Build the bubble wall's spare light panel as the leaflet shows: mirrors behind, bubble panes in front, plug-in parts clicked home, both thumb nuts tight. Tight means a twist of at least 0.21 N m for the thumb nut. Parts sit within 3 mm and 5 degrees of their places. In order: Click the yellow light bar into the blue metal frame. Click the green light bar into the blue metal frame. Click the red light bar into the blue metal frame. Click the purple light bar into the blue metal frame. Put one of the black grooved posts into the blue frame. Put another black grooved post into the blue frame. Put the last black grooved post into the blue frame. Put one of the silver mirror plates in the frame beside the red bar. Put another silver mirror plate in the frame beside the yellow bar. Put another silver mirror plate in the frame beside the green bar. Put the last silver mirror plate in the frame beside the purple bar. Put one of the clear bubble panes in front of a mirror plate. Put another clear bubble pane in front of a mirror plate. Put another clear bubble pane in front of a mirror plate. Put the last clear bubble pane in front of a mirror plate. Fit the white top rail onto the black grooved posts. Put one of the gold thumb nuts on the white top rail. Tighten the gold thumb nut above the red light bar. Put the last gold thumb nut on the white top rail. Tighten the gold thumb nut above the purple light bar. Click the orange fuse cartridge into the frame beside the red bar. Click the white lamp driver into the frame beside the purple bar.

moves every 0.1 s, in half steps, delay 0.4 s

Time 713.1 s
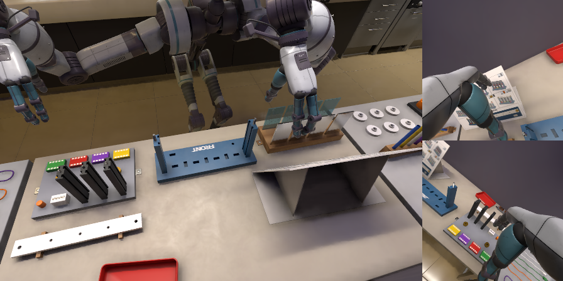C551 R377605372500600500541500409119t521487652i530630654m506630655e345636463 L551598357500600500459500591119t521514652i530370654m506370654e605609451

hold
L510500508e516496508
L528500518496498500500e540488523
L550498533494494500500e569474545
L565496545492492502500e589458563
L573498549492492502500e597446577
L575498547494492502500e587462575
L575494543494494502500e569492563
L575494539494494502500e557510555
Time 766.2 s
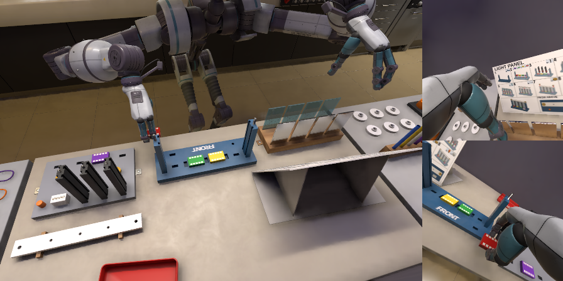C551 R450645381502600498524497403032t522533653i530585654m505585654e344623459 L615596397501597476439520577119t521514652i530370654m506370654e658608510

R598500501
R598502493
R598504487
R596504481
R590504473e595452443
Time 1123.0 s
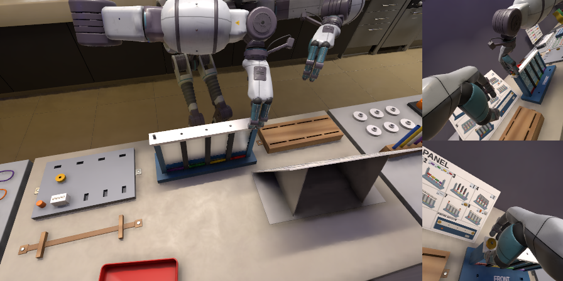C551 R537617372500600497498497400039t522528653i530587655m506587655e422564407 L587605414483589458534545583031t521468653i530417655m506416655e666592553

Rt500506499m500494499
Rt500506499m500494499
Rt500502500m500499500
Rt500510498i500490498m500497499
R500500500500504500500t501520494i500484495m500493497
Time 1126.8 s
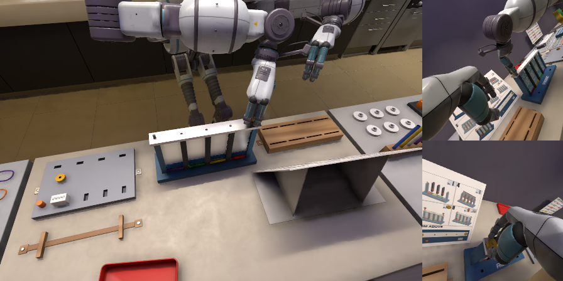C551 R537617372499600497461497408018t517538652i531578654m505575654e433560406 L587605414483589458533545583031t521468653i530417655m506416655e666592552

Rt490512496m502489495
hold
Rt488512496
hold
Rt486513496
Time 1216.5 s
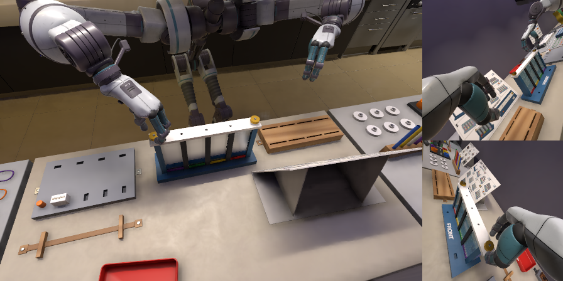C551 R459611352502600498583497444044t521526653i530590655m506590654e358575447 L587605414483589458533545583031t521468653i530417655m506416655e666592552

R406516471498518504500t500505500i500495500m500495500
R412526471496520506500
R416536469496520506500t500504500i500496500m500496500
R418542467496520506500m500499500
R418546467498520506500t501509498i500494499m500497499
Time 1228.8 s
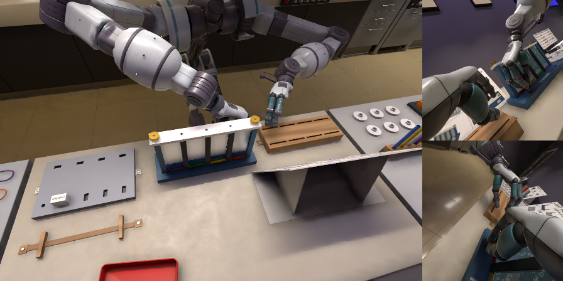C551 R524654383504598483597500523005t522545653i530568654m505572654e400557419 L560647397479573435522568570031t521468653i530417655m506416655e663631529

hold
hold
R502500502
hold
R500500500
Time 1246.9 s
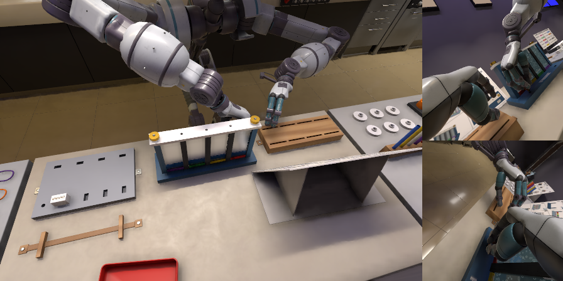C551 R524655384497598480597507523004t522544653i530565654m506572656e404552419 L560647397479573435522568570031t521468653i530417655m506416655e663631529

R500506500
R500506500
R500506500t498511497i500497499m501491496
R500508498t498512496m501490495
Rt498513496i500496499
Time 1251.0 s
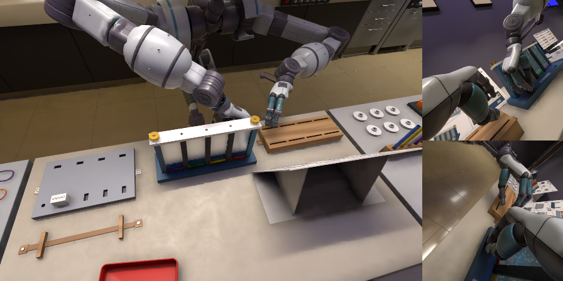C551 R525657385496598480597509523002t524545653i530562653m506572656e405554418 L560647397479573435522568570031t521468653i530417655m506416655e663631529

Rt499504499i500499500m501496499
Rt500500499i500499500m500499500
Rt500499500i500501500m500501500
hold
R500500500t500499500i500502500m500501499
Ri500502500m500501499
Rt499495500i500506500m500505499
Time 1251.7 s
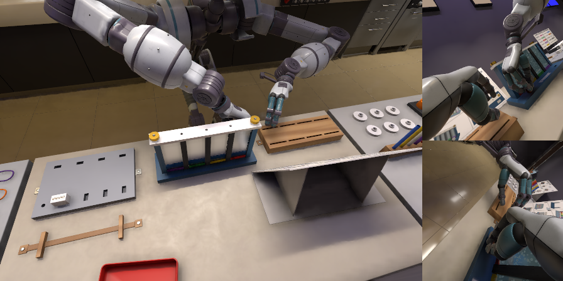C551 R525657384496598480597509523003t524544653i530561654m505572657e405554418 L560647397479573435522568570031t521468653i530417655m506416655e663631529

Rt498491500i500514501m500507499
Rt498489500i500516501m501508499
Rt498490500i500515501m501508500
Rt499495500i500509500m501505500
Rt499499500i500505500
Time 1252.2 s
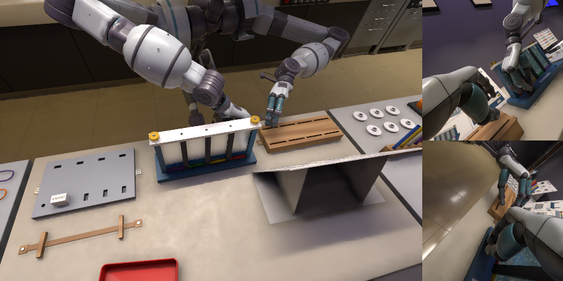C551 R525657384496598479597509523011t524540653i530566654m505576655e405554418 L560647397479573435522568570031t521468653i530417655m506416655e663631529

Rt499501500
hold
Rt500501500
hold
R500496500
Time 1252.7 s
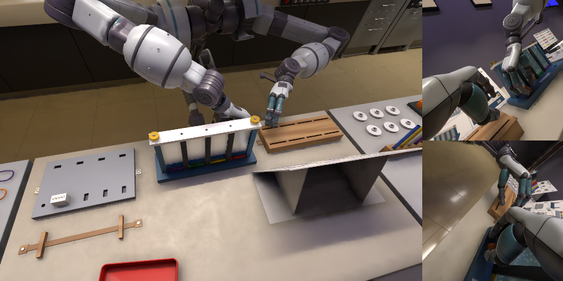C551 R525657384496598479597509523034t521530653i530584655m506585655e405554418 L560647397479573435522568570031t521468653i530417655m506416655e663631529

R498492500
R498486502
R498482504
R498480504500500498500
R496482506502500498500
R496484506504500498500
R498486504e492500504
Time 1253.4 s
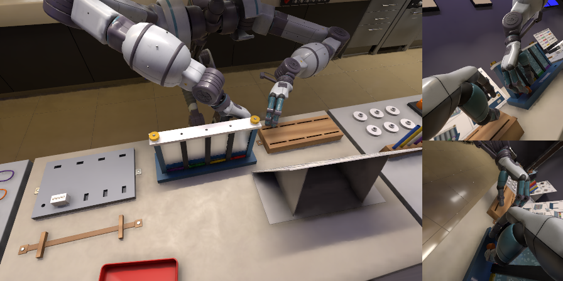C551 R524654385496598479597509523033t521531653i530585655m506585655e404553419 L560647397479573435522568570031t521468653i530417655m506416655e663631529

R498488502502500498500e494498504
R500492502
R498496502
hold
hold
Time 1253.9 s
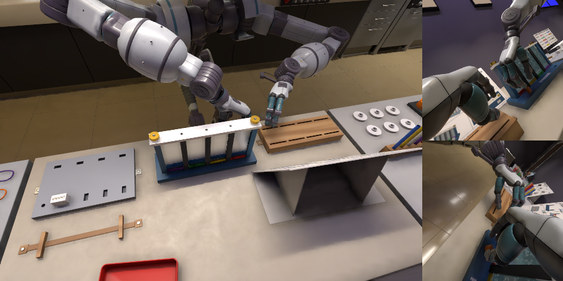C551 R524650386498598481597506523033t521531653i530585655m506585655e401553420 L560647397479573435522568570031t521468653i530417655m506416655e663631529

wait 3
R500504496500500496500t500501500i500499500m500499500
R500510492500500494500
R500518488502500492500
R502522486502500492500
R502526488500500492500
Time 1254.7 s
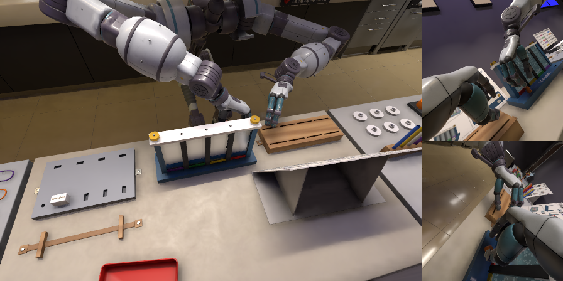C551 R523649386498598482597506523033t521531653i530585655m506585655e400553421 L560647397479573435522568570031t521468653i530417655m506416655e663631529

R502524492498500494500
R502520498
R500516500500500498500
R500512502
R500508500
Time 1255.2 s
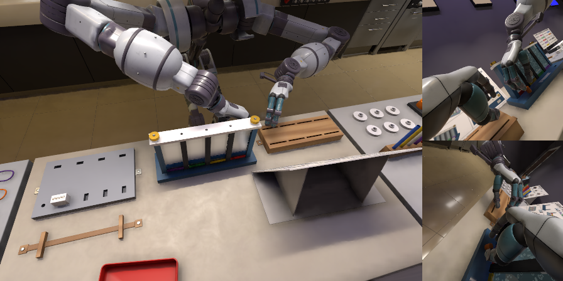C551 R524654383505598482597499523031t521532653i530584655m506584655e398560418 L560647397479573435522568570031t521468653i530417655m506416655e663631529

hold
R500502500
hold
hold
hold
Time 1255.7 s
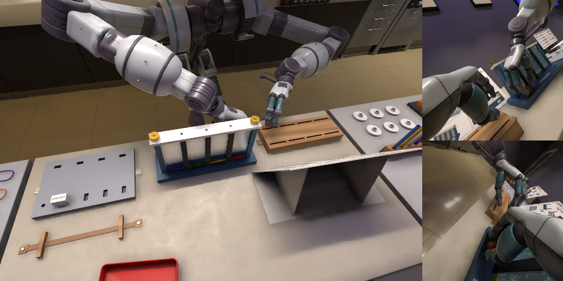C551 R524658383507598482597498524031t521532653i530584655m506584655e397563417 L560647397479573435522568570031t521468653i530417655m506416655e663631529

Rt500503500i500497500m500496500
R498500500i500499500m500498500
Rt500504499i500498499m500498499
Rt500502500i500498500m500497500
Rt500504500i500496500m500495500
Rm500495500
Rt500504500i500496500m500495500
Rt500504500i500496500m500495500
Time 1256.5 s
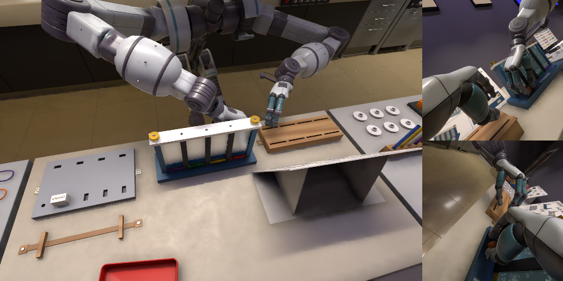C551 R524658383507598482597498524026t522535653i530582654m506581655e397563417 L560647397479573435522568570031t521468653i530417655m506416655e663631529

Rt500504500i500496500m500495500
Rt500504500i500496500m500494500
Rt499499500i500496500m500500499
Ri500496500
Ri500496500
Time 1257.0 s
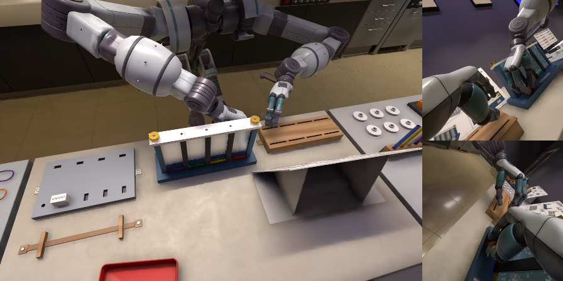C551 R524658383507598482597498524013t522541653i530575654m506574655e397563417 L560647397479573435522568570031t521468653i530417655m506416655e663631529

Ri500495500
Rt500504499i500499499m500499500
Rt500505499
Ri500499499m500498500
hold
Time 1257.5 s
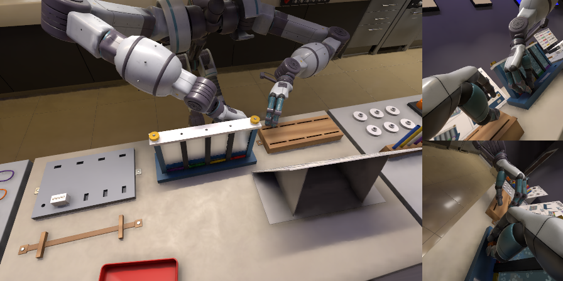C551 R524658383507598482597498524012t521540653i530571655m506574654e397563417 L560647397479573435522568570031t521468653i530417655m506416655e663631529

R500498500
R500496500m500498499
R500494500
R500492500
hold
R498496500
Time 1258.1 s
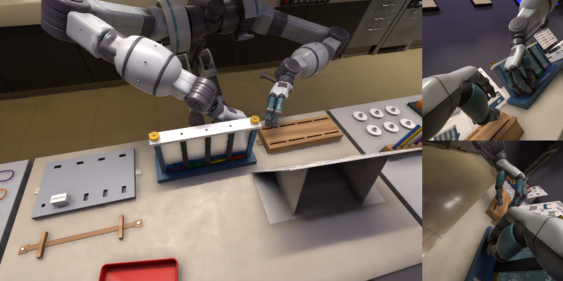C551 R524658383507598482597498524010t521542653i530570654m506573655e397563417 L560647397479573435522568570031t521468653i530417655m506416655e663631529

R498496500
hold
hold
hold
Rt500501500i500499500m500499500
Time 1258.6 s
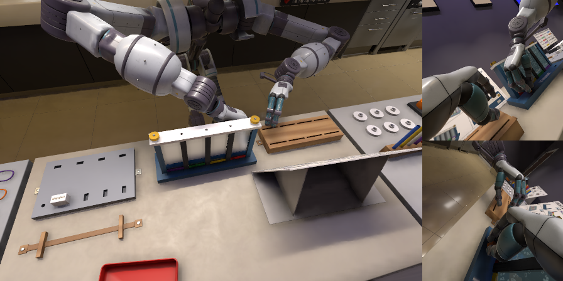C551 R524657383507598482597498524009t521542653i530570654m506573655e397563418 L560647397479573435522568570031t521468653i530417655m506416655e663631529

Rt500499500i500501500m500499500
Rm500501500
Rt500499500i500501500
Rt500499500i500501500m500502500
Rt500498500i500502500m500502500
Rt500497500i500503500m500503500
Rt500498500i500504500
Ri500504500
hold
R500498500
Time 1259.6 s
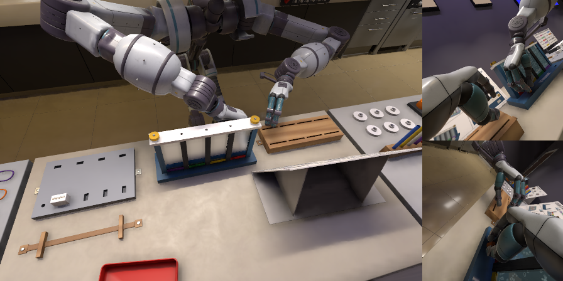C551 R524657383507598482597498523014t521539653i530573655m506576655e397563418 L560647397479573435522568570031t521468653i530417655m506416655e663631529

R500496500
R500490500498500500500
R500486502
R502486502498500500500t500504500i500497500m500495499
R506490502498500500500t500505500i500495500m500494499
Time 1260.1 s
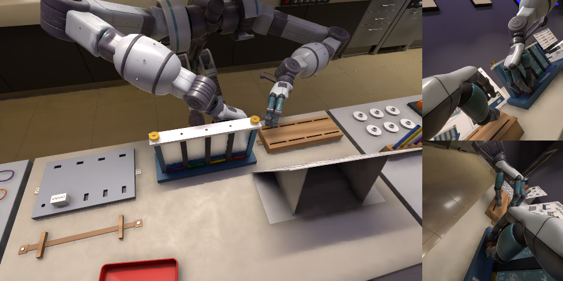C551 R524657383507598482597498524019t521538653i530577655m506578655e397562418 L560647397479573435522568570031t521468653i530417655m506416655e663631529

R510494502496500500500t500505500m500494500
R514496502t500505500i500495500m500495500
R516498500t500504500i500495500m500495500
R514500500498500498500t500504500i500495500m500495500
R508500500t500504500i500495500m500495500
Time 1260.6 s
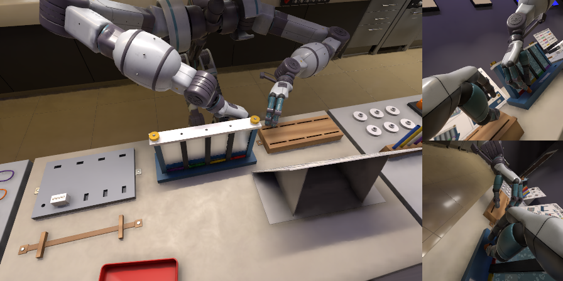C551 R525654384507598480597498523011t521542653i530574655m506573654e396561419 L560647397479573435522568570031t521468653i530417655m506416655e663631529

R504502500t500505500i500496500m500497500
Rt500502499i500499499
R500502498t500504499i500497499m500498500
Rm500499499
hold
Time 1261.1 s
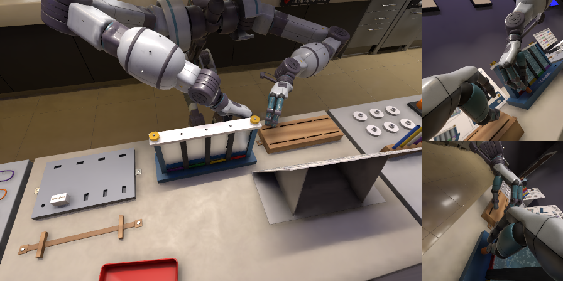C551 R528653384507597478597498523000t522548654i530566655m506565655e400559418 L560647397479573435522568570031t521468653i530417655m506416655e663631529

Ri499497499
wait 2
R496502498t501509497i500493498m500498500e500496502
R492502496t502518493i500487495m500495498
R494504498t504526489i499482492m501492496
R496506498i499482492
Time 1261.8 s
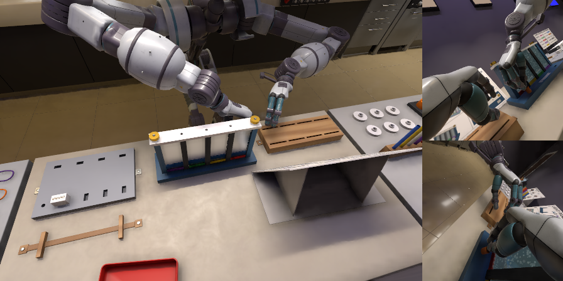C551 R528653384508597478597498523000t521550653i530565655m506563654e399559418 L560647397479573435522568570031t521468653i530417655m506416655e663631529

R500510498
R502512498
R502516500i494487493
R502522500i493489494
R500526498i494488494
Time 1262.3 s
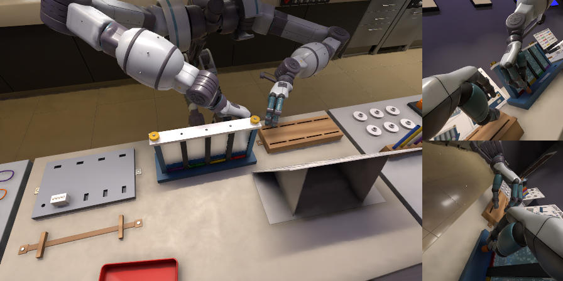C551 R527654383508597478597498523000t521554652i534562654m506561653e399559418 L560647397479573435522568570031t521468653i530417655m506416655e663631529

R500530496t505521491i497485493
R500532496
hold
hold
hold
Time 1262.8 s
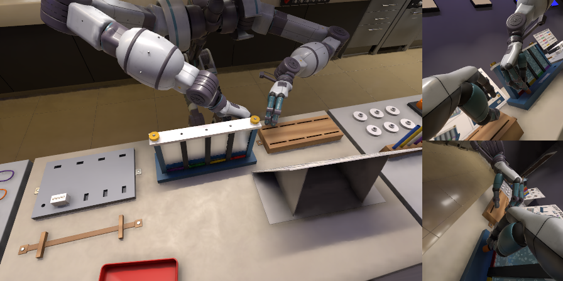C551 R526654384508597477597498523000t518556651i531562654m506563654e399559418 L560647398479573435522568570031t521468653i530417655m506416655e662631529

R500532496
R498534496
R498534496
R498536496
R498538494
R500542494
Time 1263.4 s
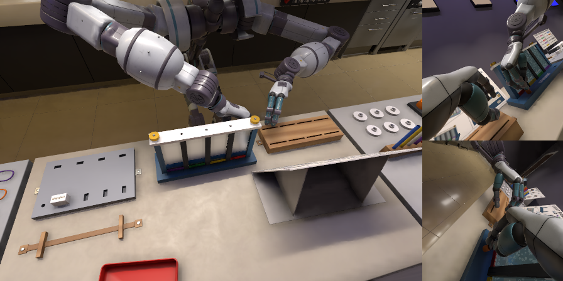C551 R526654384508597477597498523000t519557651i533561654m506563654e399559418 L560647398479573435522568570031t521468653i530417655m506416655e662631529

hold
hold
R502544494
hold
hold
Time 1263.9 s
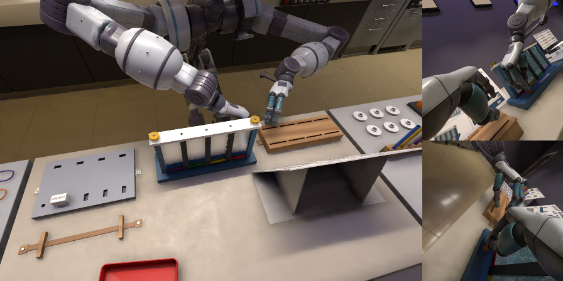C551 R526655384508597477597498523000t519557650i533561654m506564654e398559418 L560646398479573435522568569031t521468653i530417655m506416655e662631529

R502536494
R504530496
R504522496
R504514498
R504508498
R504502500
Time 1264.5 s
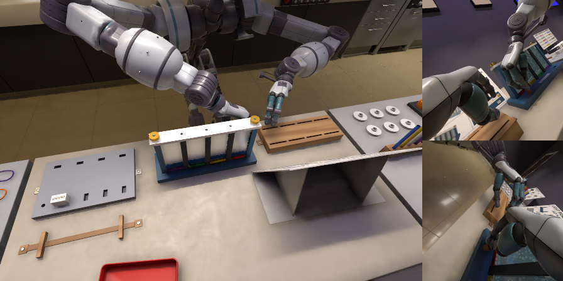C551 R526655383508597477597498523000t519557650i533561654m506564654e398559418 L560647398479573435522568570031t521468653i530417655m506416655e662631529

R504494500
R504488500
R500484504
R494484508
R490488508
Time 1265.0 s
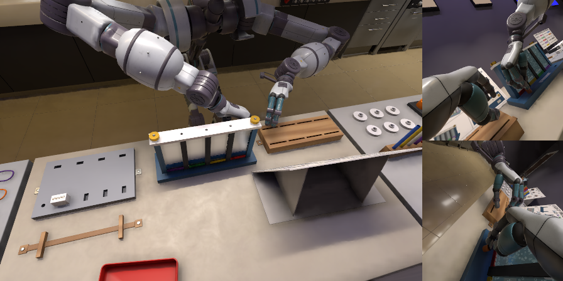C551 R526654383507597478597498524000t520557651i533561654m506563654e398559418 L560647397479573435522568570031t521468653i530417655m506416655e663631529

R488492508
R492496508
R498498506
hold
hold
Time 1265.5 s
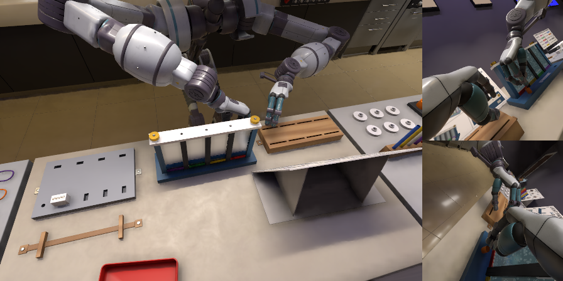C551 R525650385508597478597498523000t520557651i533561654m506563654e395558420 L560647397479573435522568570031t521468653i530417655m506416655e663631529

hold
R480496502t505519491i496486493e484500510
R458488503502500502500t503505497i497496497m500503499e460508521
R434478505504500502500t502478502i498520502m499521502e436522531
R418476503t502461504i500536502m500534502e421534541
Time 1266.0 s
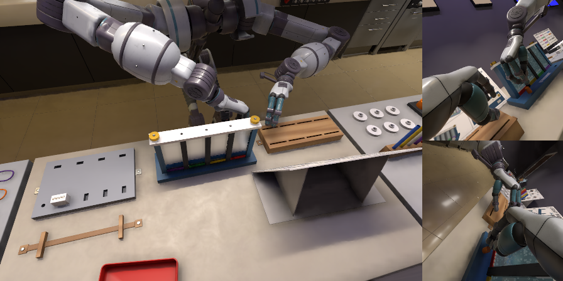C551 R524650386508597478597498523000t520557651i533561654m506563654e395558421 L560647397479573435522568570031t521468653i530417655m506416655e663631529

R412482495504500500500t503465504i500531502m500527501e419542543
R412490489t500476500i498521499m500515499e425548539
R414494481t500489499i498509499m500508499e433548537
R412498477
R408502479t500498500
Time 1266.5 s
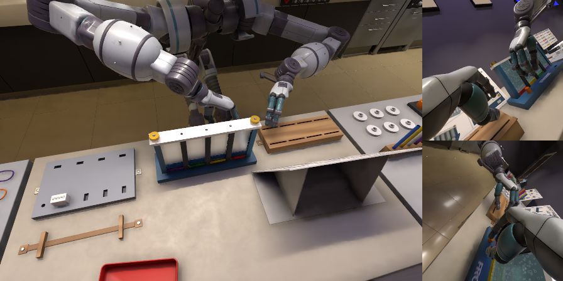C551 R509646387507598480597498523038t521530654i532588656m506590656e382562428 L560647397479573435522568570031t521468653i530417655m506416655e663631529

R406504481
R408504479
R408500477
R406498475502500504500
R404496475
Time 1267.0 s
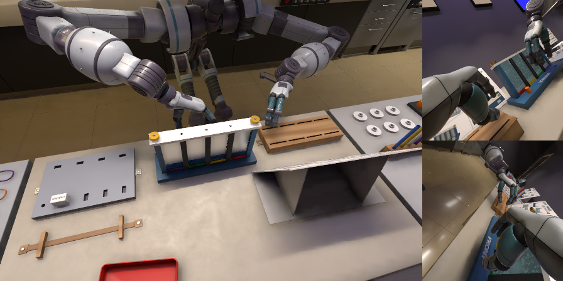C551 R485645382508598481597497524067t521514653i530601655m506601654e363577439 L560647397479573435522568570031t521468653i530417655m506416655e662631529

R406496475
R408498477
R408496477
R406494477
R410496471502500502500
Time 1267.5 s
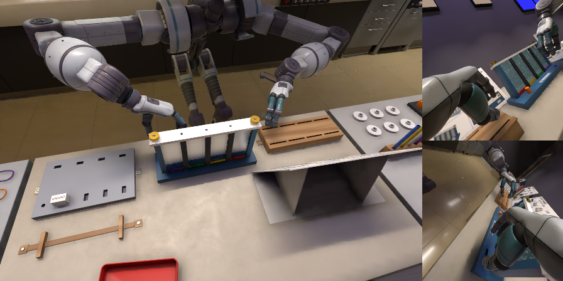C551 R459644376507598482597497524067t521514653i530601655m506601654e350595450 L560647397479573435522568570031t521468653i530417655m506416655e662631529

R417500461
R423504451
R425506445
R425504439
R423502433
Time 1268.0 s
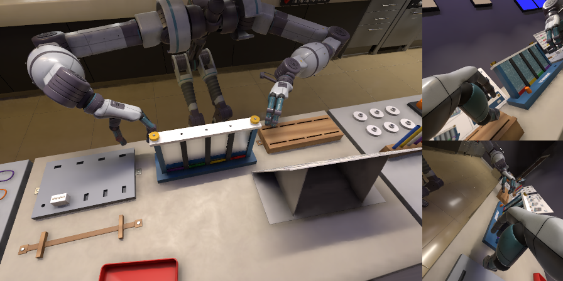C551 R433643368508598482597497524067t521514653i530601655m506601654e345611458 L560647397479573435522568570031t521468653i530417655m506416655e662631529

R425504433
R427506435500500504500e522450468
R431508437e526452464
R435508437
R435502435
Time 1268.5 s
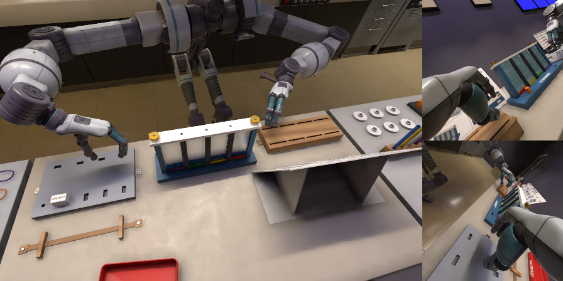C551 R412645351508598483597497524067t521514653i530601655m506601654e347602453 L560647397479573435522568570031t521468653i530417655m506416655e662631529

R435502437500500502500
R441508439
R447514445
R461516457
R474516468
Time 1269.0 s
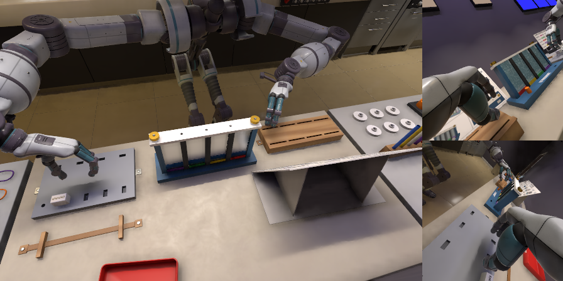C551 R394646334507598484597497524067t521514653i530601655m506601654e357589442 L560647397479573435522568570031t521468653i530417655m506416655e662631529

R484512480e518512478
R490508488e508514488
R494506492e504508494
R496502494
hold
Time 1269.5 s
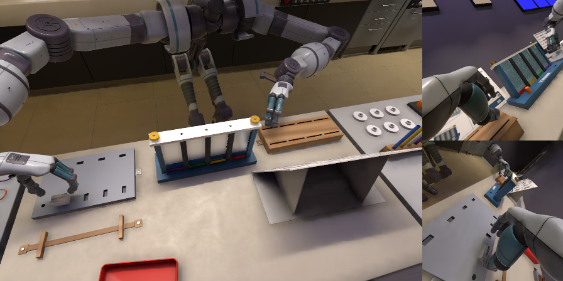C551 R385650324507598484597497525067t521514653i530601655m506601654e366587431 L560647397479573435522568570031t521468653i530417655m506416655e662631529

hold
hold
R500504500t500503500i500498500m500498500
R498510500t500502500i500499500m500499500
R498516498t501508500i500495500m500498500
R498520498t500501500i500499500
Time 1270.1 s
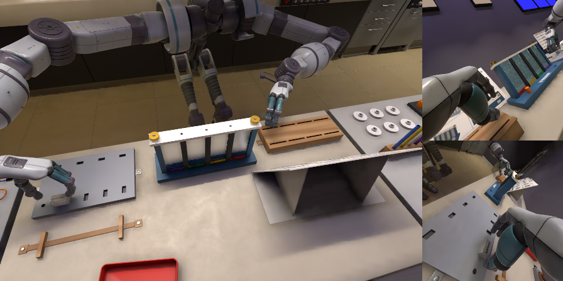C551 R383651323506598483597498524067t521514653i530601655m506601654e368589429 L560647397479573435522568570031t521468653i530417655m506416655e663631529

R498522498t500503500i500498500
R498522498500498500500t500510498i500493499m500495499
R500520498t500501500i500499500m500499500e500516498
R502516498t500497500m500499500e496520502
R500510500e498510504
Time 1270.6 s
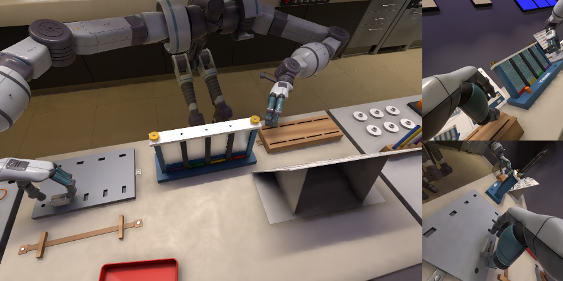C551 R383654322506598483597498524059t522519653i530598655m506599654e368591429 L560647397479573435522568570031t521468653i530417655m506416655e662631529

R498506502
hold
R500500500
R500502500
hold
